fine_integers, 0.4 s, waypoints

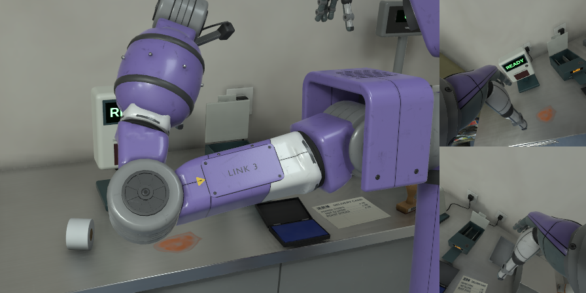R 483 -34 422, 0 0 -100, 100 0 0, 96, tips 15 -12 123, 21 106 124, 4 106 125, -13 107 122. L 349 388 298, 5 -7 -100, -98 -18 -4, 63, tips 15 7 125, 16 -100 126, 6 -44 73, -10 -40 65. Camera -573 661 628, 85 -35 -38, -37 -93 4
48345,-3450,42222,22217,22209,2,9600,1493,-1193,12310,2112,10562,12425,394,10616,12531,-1256,10666,12164,34878,38790,29761,23919,-19991,1356,6341,1526,672,12467,1561,-9964,12570,594,-4374,7344,-969,-4010,6537

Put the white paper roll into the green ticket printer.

48340,-3452,42231,22213,22209,-2,9600,1493,-1193,12310,2112,10562,12425,393,10616,12531,-1256,10666,12164,36206,43488,25225,26133,-16373,3278,5963,1503,617,12426,1542,-9941,12523,595,-4406,7428,-966,-3992,6578
